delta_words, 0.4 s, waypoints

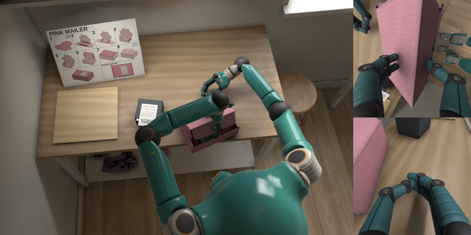R 97 1455 832, -74 57 -35, -42 0 91, 0, tips 0 2 141, 12 -2 143, -12 -1 143. L 118 1337 630, -5 99 12, 40 13 -91, 57, tips 0 38 146, 12 -36 147, -12 -36 147. Base. Camera 2286, -2 90 44, 100 3 0

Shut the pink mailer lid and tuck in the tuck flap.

R right 0 tipaway 0t500521485i500482489m500481488 L left 4 down 20 away 8 tipaway 7 tipleft 3 close 1t500499500i500501499m500500500 B500500500
